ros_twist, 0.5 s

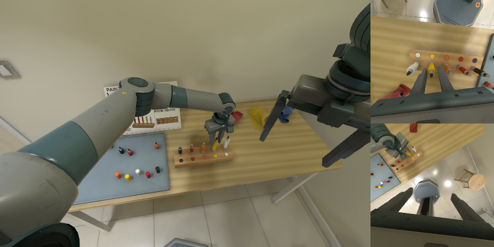R 394 -201 488, -1 0 -100, -34 -94 0, 128. L 639 -47 128, 0 0 -100, -55 83 1, 34. Base. Camera 134 13 814, 65 13 -75, 19 -98 0

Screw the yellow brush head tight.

right_twist: {linear: {x: 0.000, y: 0.000, z: 0.000}, angular: {x: 0.00, y: 0.00, z: 0.00}}
right_gripper: {position: 0.128}
left_twist: {linear: {x: 0.000, y: 0.000, z: 0.000}, angular: {x: -0.01, y: 0.00, z: -0.62}}
left_gripper: {position: 0.018}
cmd_vel: {linear: {x: 0.000, y: 0.000}, angular: {z: 0.000}}
